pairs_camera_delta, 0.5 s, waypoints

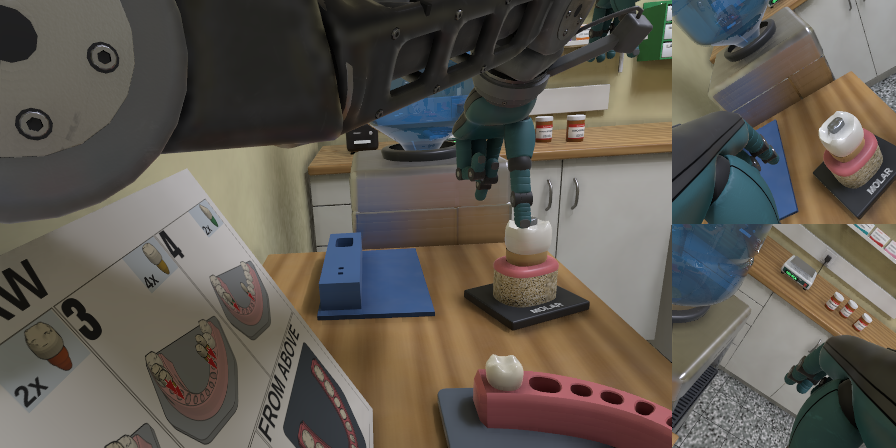R 447 -278 721, 8 95 29, 7 -30 95, 96, tips 15 -12 123, 21 106 124, 4 106 125, -13 107 122. L 183 -24 501, 11 95 29, 5 29 -96, 71, tips 15 12 123, 15 -105 124, 6 -44 74, -10 -40 66. Base. Camera 323, -8 -95 -29

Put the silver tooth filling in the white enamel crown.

R: position x=+1 y=-1 z=+0 | L: position x=-6 y=+2 z=+1 rotation rx=+0.1 ry=-0.8 rz=+0.8 thumb thumb_x=+0 thumb_y=+0 thumb_z=+0 index index_x=+1 index_y=-1 index_z=+0 middle middle_x=+0 middle_y=+0 middle_z=+0 ring ring_x=+0 ring_y=+0 ring_z=+0 | base forward=-1 left=+0 turn_left=+0.0
